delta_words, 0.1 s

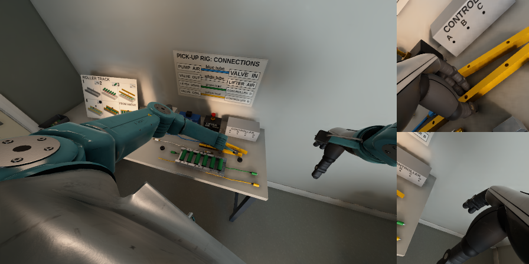R 336 321 199, 0 100 0, 57 0 82, 96, tips 15 -12 123, 21 106 124, 4 106 125. L 131 648 465, 0 100 0, -26 0 -97, 24, tips 16 -27 125, 21 -66 125, 4 -66 126. Base. Head 35 47. Camera 668, 0 73 68, 100 0 0

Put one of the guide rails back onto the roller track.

L down 1 close 10t500494500i500505500m500505500 B500500500
